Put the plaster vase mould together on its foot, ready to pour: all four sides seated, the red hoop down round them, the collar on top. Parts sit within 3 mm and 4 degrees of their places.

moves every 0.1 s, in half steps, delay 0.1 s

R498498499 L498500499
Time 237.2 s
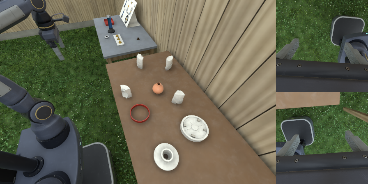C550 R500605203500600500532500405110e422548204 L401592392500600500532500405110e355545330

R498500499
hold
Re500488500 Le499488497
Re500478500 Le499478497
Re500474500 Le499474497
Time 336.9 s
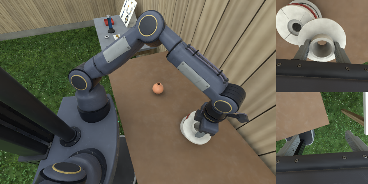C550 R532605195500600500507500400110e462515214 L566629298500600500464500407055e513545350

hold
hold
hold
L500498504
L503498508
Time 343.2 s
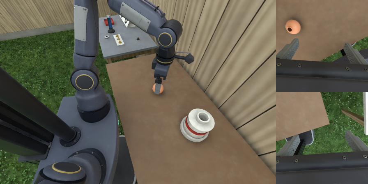C550 R531605195500600500507500400110e462515214 L526603344501600500464500407109e461516379

L494498501
hold
hold
hold
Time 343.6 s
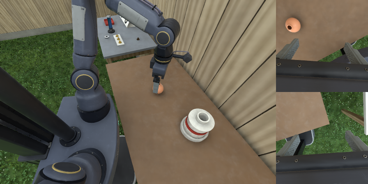C550 R532605195500600500507500400110e462515214 L525603344500600500464500407109e460516379

hold
hold
hold
hold
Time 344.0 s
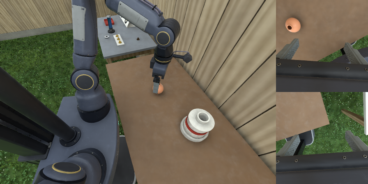C550 R532605195500600500507500400110e462515214 L525603344500600500464500407109e460516379

hold
hold
hold
hold
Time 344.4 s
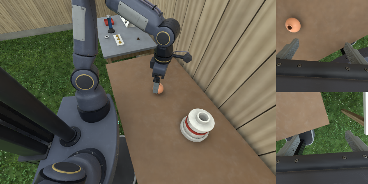C550 R532605195500600500507500400110e462515214 L525603344500600500464500407109e460516379

done
